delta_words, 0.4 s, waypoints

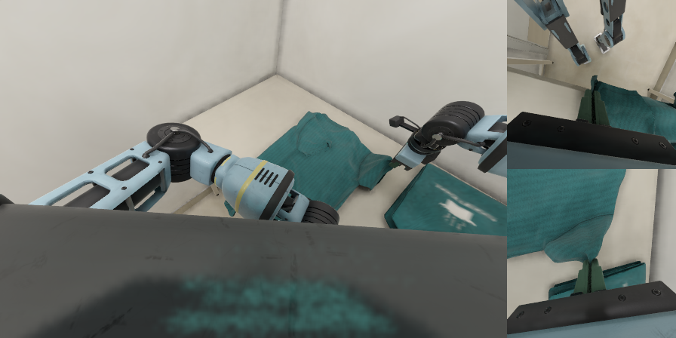R 461 455 309, 19 97 17, 69 -26 67, 3. L 100 520 45, -6 99 -14, -69 7 72, 3. Base. Camera 1372, 0 85 53, 100 0 0

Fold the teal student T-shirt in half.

R left 28 up 27 away 28 tipaway 4 ccw 1 tipright 1 open 2 L left 10 up 9 away 12 tipaway 2 tipleft 2 open 1 B500500500
